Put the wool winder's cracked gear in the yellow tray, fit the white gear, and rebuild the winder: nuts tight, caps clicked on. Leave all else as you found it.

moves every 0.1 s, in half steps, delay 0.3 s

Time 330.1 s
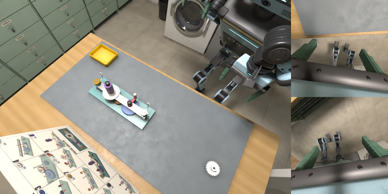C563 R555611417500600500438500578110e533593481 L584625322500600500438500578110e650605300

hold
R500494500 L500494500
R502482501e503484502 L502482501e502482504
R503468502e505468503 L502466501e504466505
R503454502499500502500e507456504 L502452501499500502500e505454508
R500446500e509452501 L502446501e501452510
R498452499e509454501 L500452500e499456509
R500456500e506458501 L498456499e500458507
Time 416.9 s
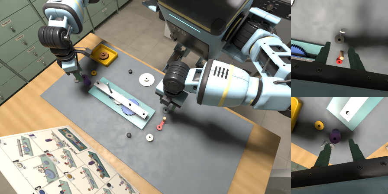C563 R423645352501600500533500406046e440590426 L524652317500600500582500443046e596583294

R475526510500470500500
R489516503500482500500
R497506501
hold
hold
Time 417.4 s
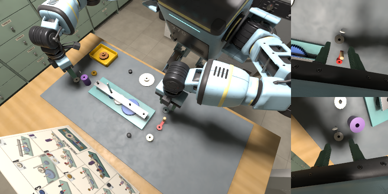C563 R410652359501600500565500424046e437595431 L524652317500600500582500443046e596583294

hold
hold
R499528502e498504503 L498530499
R498556503 L498558499
R497564501500502500500 L500566500
R498554499 L498554499
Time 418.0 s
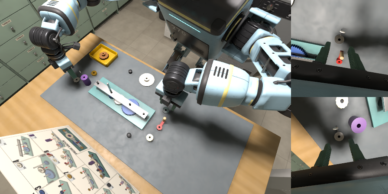C563 R410652358500600500566500424046e437596430 L524652317500600500582500443046e596583294

R500536500 L500536500
R502520501 L500520500
R500508500 L500508500
R500504500
hold
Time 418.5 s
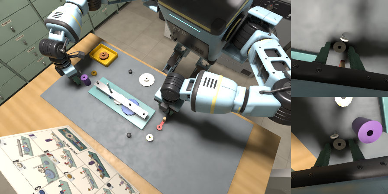C563 R410666359500600500565500424046e436601430 L524666316500600500582500443046e594589292

hold
R500498500500500500476 L500500500500500500477
hold
hold
hold
R500496500 L500496500
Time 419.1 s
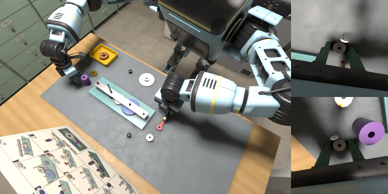C563 R410667359500600500565500424038e436602430 L524667316500600500582500443043e593590292

R500478500 L496478500
R503452499 L488456497
R512428496500496500500 L470438491
R528418489500492500500 L451430484e470466515
R555428479500488500500 L432436477e451470519
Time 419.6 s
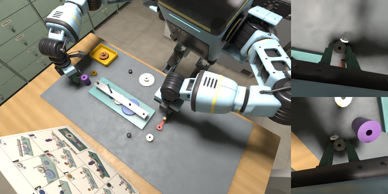C563 R410663359500600500565500424031e436601431 L523663316500600500582500443031e594589292

R576446471500484500500 L421450476e438484521
R586472466500484500500 L423472477e436496520
R590488464501484498500 L431486479
R585504468501484498500 L451502484499500502500
R572514474500484500500 L471512490
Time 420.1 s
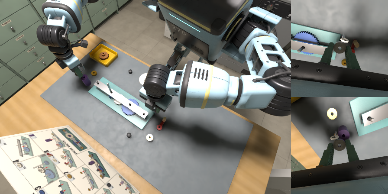C563 R423646354500600500572500431031e438592430 L507648311500600500582500443031e584583296

R551518482500486500500 L489510495
R532516489500490500500
R515510495 L500500500
R504504498498498499500 L500500500
hold
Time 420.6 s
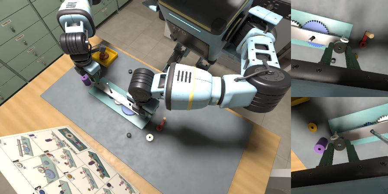C563 R442648347500600500581501441031e441590424 L498649308500600500582500443031e574584299

hold
R499500502 L501502498
R499504502 L501506498
R499510502 L501510498
R499512502 L500512500
